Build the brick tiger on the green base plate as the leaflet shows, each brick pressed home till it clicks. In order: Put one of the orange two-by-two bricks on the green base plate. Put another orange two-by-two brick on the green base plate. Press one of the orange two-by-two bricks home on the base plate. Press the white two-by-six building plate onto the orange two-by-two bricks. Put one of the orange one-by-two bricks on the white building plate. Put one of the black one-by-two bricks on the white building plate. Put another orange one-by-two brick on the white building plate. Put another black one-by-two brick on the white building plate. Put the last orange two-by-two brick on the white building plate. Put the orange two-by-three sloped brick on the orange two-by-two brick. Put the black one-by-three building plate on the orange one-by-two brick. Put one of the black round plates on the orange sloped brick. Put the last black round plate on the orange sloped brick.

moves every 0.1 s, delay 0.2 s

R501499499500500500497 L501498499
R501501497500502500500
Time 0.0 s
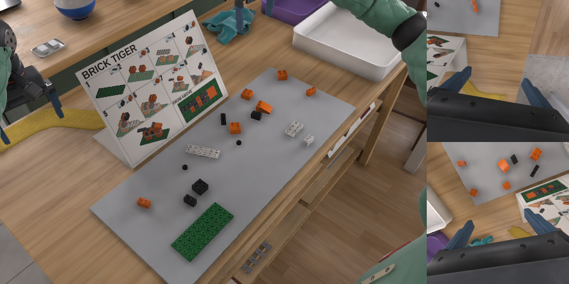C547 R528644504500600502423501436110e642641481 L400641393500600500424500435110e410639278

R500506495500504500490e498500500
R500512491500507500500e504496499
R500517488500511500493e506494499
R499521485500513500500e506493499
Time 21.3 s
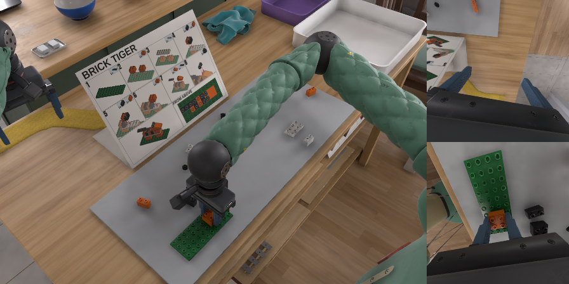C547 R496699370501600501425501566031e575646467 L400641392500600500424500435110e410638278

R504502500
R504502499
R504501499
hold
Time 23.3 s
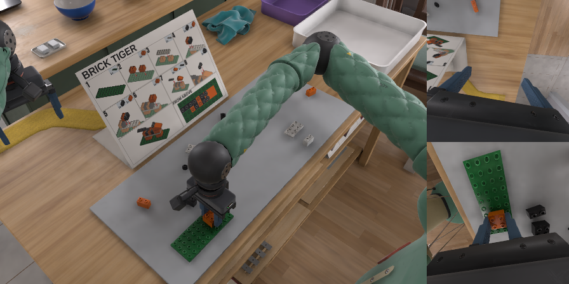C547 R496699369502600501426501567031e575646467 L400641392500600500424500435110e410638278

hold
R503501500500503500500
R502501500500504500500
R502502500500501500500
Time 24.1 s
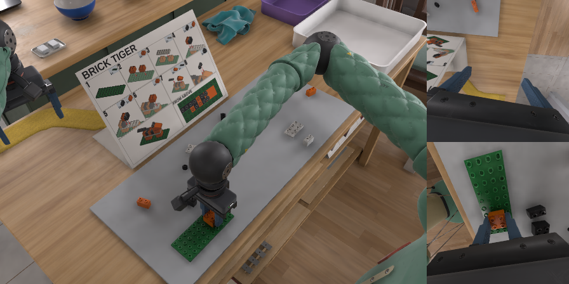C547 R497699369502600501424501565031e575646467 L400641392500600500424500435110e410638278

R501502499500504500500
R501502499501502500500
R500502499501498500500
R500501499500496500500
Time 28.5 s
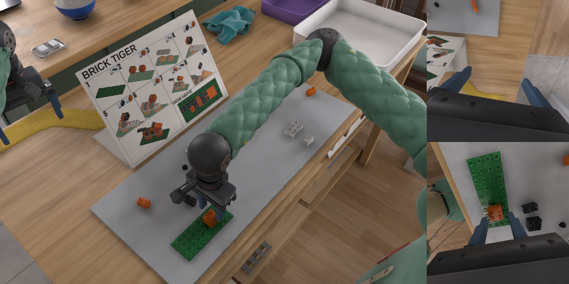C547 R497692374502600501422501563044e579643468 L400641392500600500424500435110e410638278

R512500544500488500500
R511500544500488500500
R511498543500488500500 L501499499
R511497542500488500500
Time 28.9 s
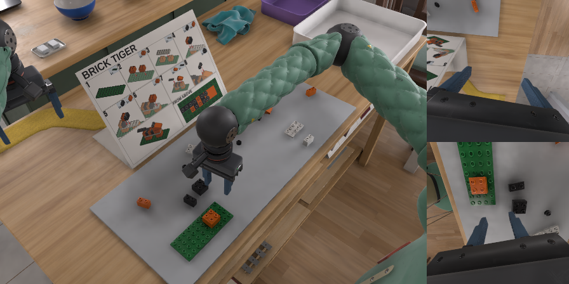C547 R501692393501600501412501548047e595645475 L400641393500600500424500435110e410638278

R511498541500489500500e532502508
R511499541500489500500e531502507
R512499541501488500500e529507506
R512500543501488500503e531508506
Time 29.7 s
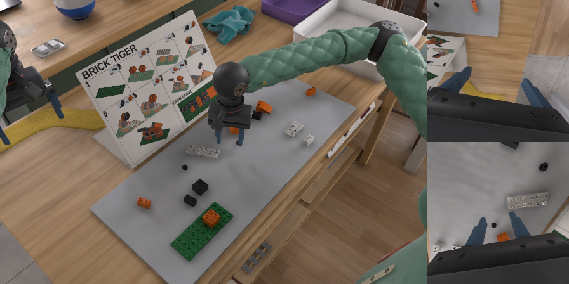C547 R510692430501600501401501514050e624647481 L400641392500600500424500435110e410638277

R509501539501489501500e518507501
R508505531500491500500e514508501
R506508518500495500500
R503509507
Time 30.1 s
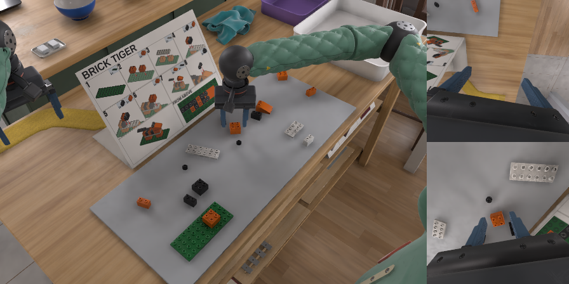C547 R513693447501600501400501498050e634649482 L400641392500600500424500435110e410638277

R501505502
hold
R502499499
hold
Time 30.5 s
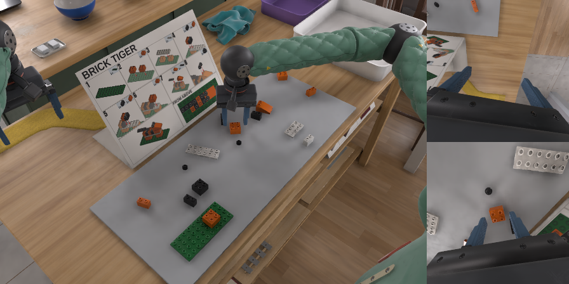C547 R513696449501600501400501496050e635650482 L400641392500600500424500435110e410638277

hold
hold
R501501499500499500500
R501503499
R501506500
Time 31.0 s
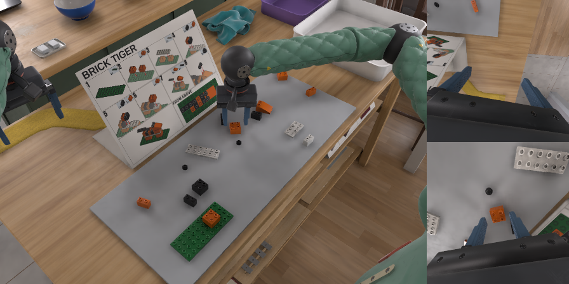C547 R514696449501600502400501496050e635650482 L400641392500600500424500435110e410638277

R501508500
R501509500
R501508499
R502505500
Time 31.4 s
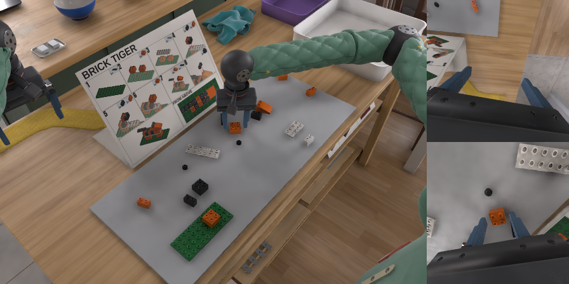C547 R513700449501600501400501495050e635652482 L400641392500600500424500435110e410638277

R502503500
hold
hold
hold
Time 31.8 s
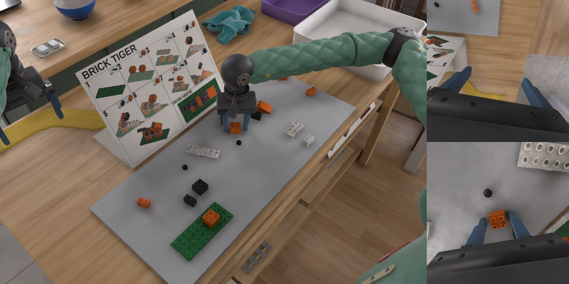C547 R514702449501600502400501495050e635653482 L400641392500600500424500435110e410638277

R501499500500499500468
hold
hold
hold
hold
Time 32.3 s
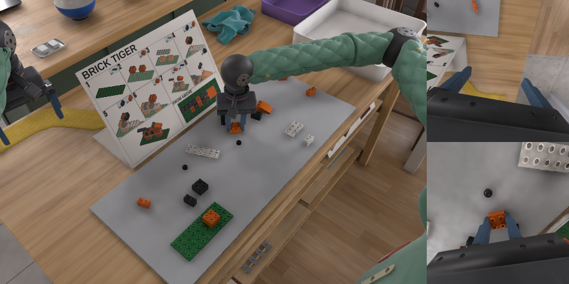C547 R514702449501600502400501495031e635653482 L400641392500600500424500435110e410638277

hold
R501491500
R500482499
R499474494500502500500
R497471488500503500500
R493481476500506500500e480491499
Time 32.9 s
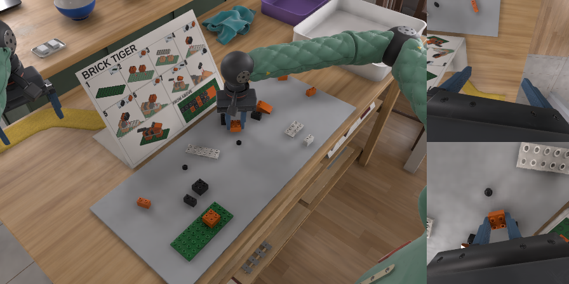C547 R513697449501600502400501495031e634651482 L400641392500600500424500435110e410638277

R490492464500509500500
R488498458500510500500
R487499457500510501500
R487499457500510501500
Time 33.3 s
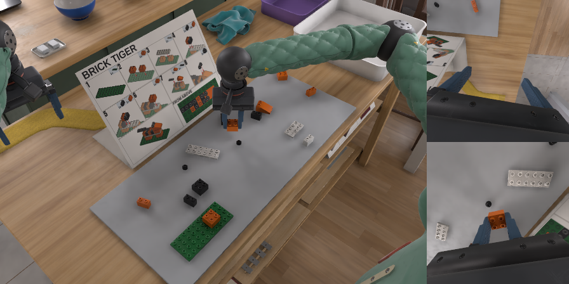C547 R510691436501600502400501506031e625647481 L400641392500600500424500435110e410638277

R487499458499511500500
R488499458499510500500
R488498460500510500500e465499493
R487497460500510500500e465495492
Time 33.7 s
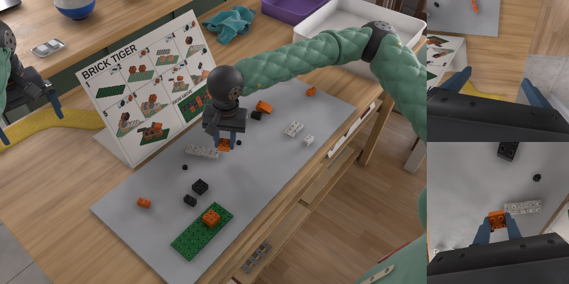C547 R503691417501600501402501522031e610647479 L400641392500600500424500435110e410638277

R487496459500510500500
R488498459500510501500
R488499458500510501500
R489500457499510500500
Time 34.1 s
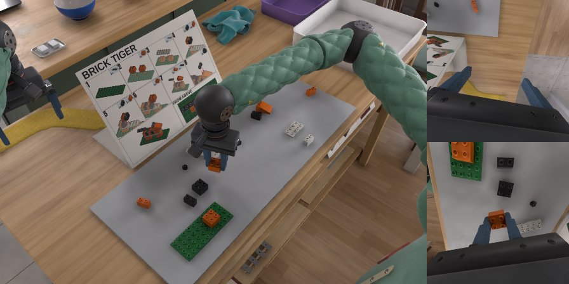C547 R497690399502600502407501537031e594644475 L400641392500600500424500435110e410639278

R489499456499511500500
R488499457500511500500
R487498458500510500500
R487498457500510501500
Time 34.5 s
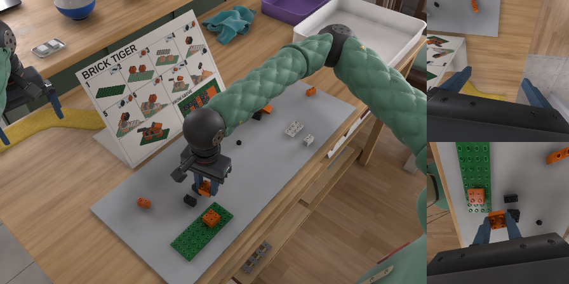C547 R492691380502600501414501552031e578642468 L400641392500600500424500435110e410639278

R488500460500510501500
R491507467500508500500
R494514477500505500500
R497516487499503501500
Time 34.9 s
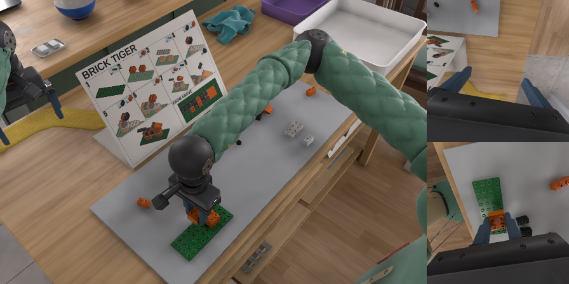C547 R486691362502600501423501564031e563642459 L400641392500600500424500435110e410638278

R500513496
R502507500
hold
hold
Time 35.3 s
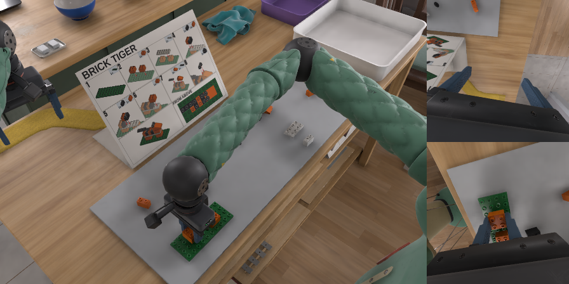C547 R485698358502600500426501567031e560645458 L400641393500600500424500435110e410638278

R502499499
R503499499
R503499499
hold
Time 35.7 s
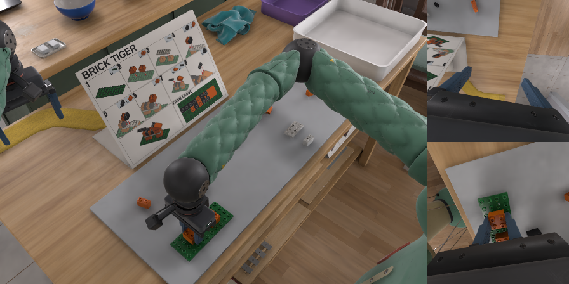C547 R485698357501600500426501567031e560646458 L400641392500600500424500435110e410638278

hold
R501499500
R501500501
hold
R501499500
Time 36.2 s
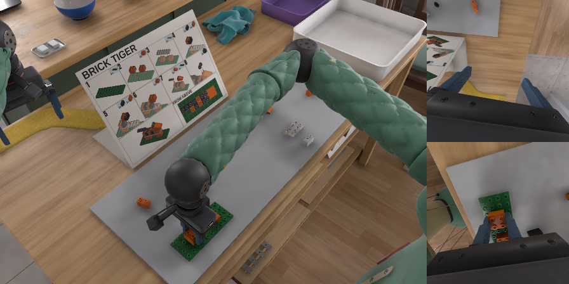C547 R485699357501600500426501567031e560646458 L400641392500600500424500435110e410638278

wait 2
R501499500
R501501500
R501502500
R501501499
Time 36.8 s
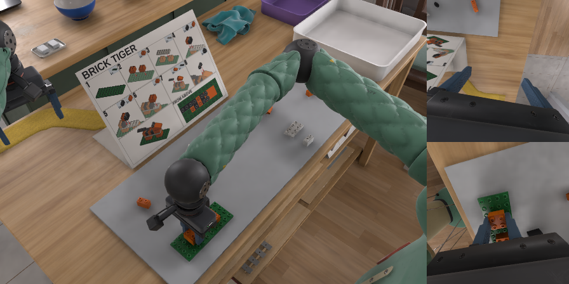C547 R485699358502600500426501567031e560646458 L400641392500600500424500435110e410638278

R501501499
R501502500
hold
hold
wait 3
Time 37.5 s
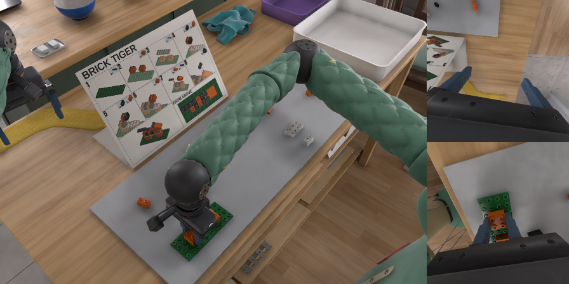C547 R485700358501600500426501567031e560646458 L400641392500600500424500435110e410638278

R502501500
hold
R502501499
hold
R501502499
R500502499
R500501499
R500501500
R500502501
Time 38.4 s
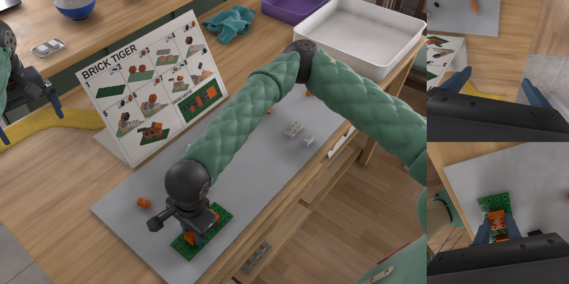C547 R485700357502600501426501567031e560646458 L400641392500600500424500435110e410638278

hold
R501501502
R503501502
hold
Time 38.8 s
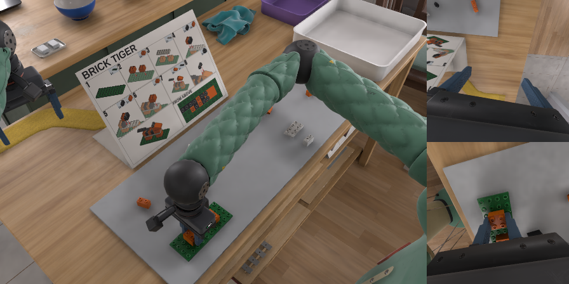C547 R485700358502600500426501567031e560647458 L400641392500600500424500435110e410638278

R503502500
R504502499
hold
R503501498
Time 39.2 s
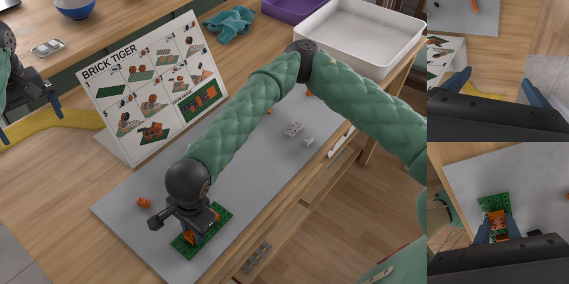C547 R486700358501600500426501567031e561647458 L400641392500600500424500435110e410638278

R503501498
R502502498
R500502498
R499501497
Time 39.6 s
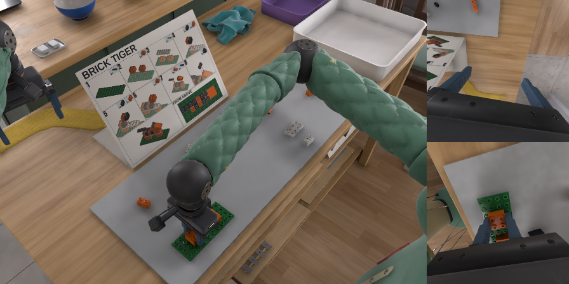C547 R486700357501600501426501567031e561646458 L400641392500600500424500435110e410638278

hold
R499502499
hold
R499502500
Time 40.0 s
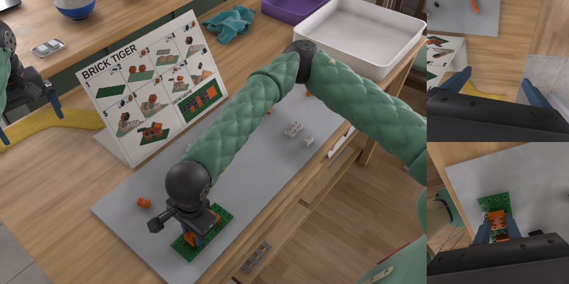C547 R485700357501600501426501567031e560646457 L400641392500600500424500435110e410638278

R499501501
R500501502
R501502502
hold
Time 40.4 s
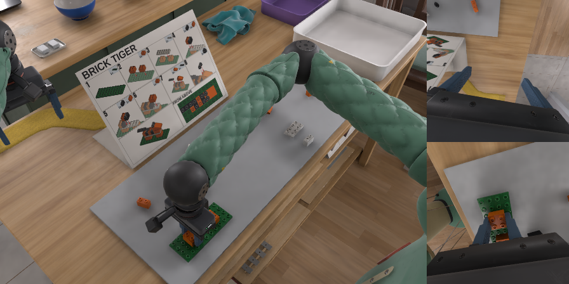C547 R485700357502600500426501567031e560647457 L400641392500600500424500435110e410639278

R502502501
R502501502
R503501503
R503502502
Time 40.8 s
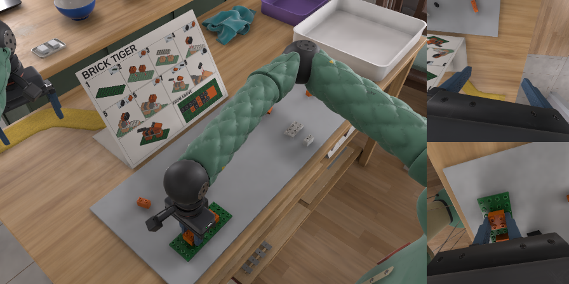C547 R485700358501600500426501567031e560647458 L400641392500600500424500435110e410638278

R503502500
hold
R504501499
R504502499
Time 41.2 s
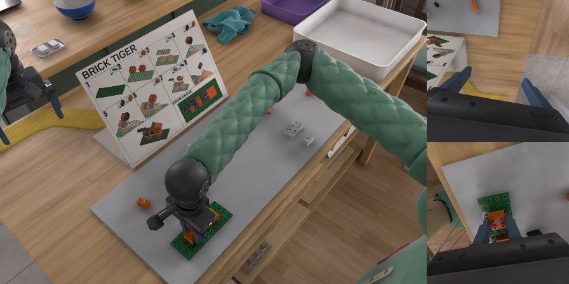C547 R485700358501600500426501567031e561647458 L400641392500600500424500435110e410638278

R503502499
R503502498
hold
R502501498
